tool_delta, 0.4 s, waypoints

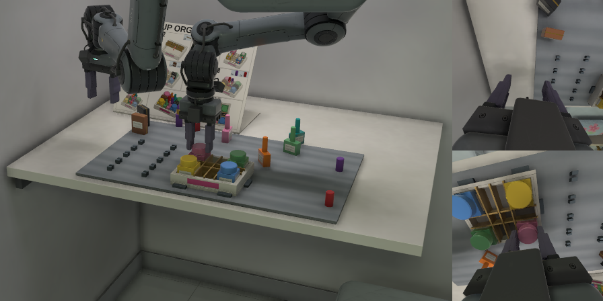R -47 691 1607, 0 100 0, -95 0 32, 40. L -313 624 1773, 0 100 0, 87 0 -49, 66. Base. Camera 767, 1 40 92, 100 -3 0

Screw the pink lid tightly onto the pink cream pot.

R500500501500500553493 L500500500 B500500500
